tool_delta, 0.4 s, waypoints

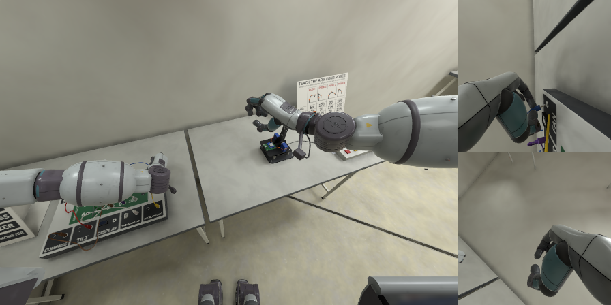R 82 347 441, -49 71 51, -50 -71 50, 6, tips 24 39 133, 26 77 135, 9 54 93. L -412 666 448, -79 58 20, -20 7 -98, 0, tips 24 -44 133, 28 -69 135, 9 -56 78. Base. Head 0 51. Camera 741, 0 78 63, 100 0 0

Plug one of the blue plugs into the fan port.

R500501499500500500501t500500500i500500500m500500500 L498499500499501501500t502491496i501509496m500500500 B500500500 E500499
